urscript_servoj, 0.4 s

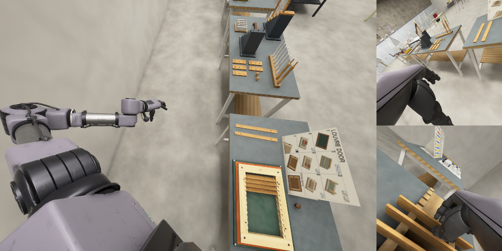R joints -30 36 63 15 -69 143, 5 -663 21, -5 -4 -100, -82 -57 6, 14, tips 15 32 124, 22 61 126, 5 61 126, -11 40 66, -27 38 59. L joints -44 71 122 14 -35 59, 361 437 260, 0 0 -100, -100 0 0, 96, tips 15 12 123, 26 -105 124, 5 -106 125, -16 -106 122, -40 -102 103. Torso joints 743. Base. Camera 204 40 954, 30 27 -92, 67 -74 0
servoj([-0.5229, 0.6357, 1.0999, 0.2703, -1.2003, 2.5012]) # right
rq_move(217) # right
set_thumb([0.015, 0.032, 0.124]) # right
set_index([0.022, 0.061, 0.126]) # right
set_middle([0.005, 0.061, 0.126]) # right
set_ring([-0.011, 0.040, 0.066]) # right
set_little([-0.027, 0.038, 0.059]) # right
servoj([-0.7726, 1.2381, 2.1210, 0.2505, -0.6155, 1.0281]) # left
rq_move(0) # left
set_thumb([0.015, 0.012, 0.123]) # left
set_index([0.026, -0.105, 0.124]) # left
set_middle([0.005, -0.106, 0.125]) # left
set_ring([-0.016, -0.106, 0.122]) # left
set_little([-0.040, -0.102, 0.103]) # left
set_torso([0.743])
set_base([0.000, 0.000, 0.0000])

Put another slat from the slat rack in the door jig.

servoj([-0.5223, 0.6343, 1.0990, 0.2662, -1.1993, 2.5035]) # right
rq_move(238) # right
set_thumb([0.015, 0.036, 0.124]) # right
set_index([0.021, 0.056, 0.126]) # right
set_middle([0.005, 0.056, 0.126]) # right
set_ring([-0.012, 0.040, 0.066]) # right
set_little([-0.027, 0.037, 0.059]) # right
servoj([-0.7725, 1.2380, 2.1209, 0.2515, -0.6152, 1.0275]) # left
set_base([0.000, 0.000, 0.0002])
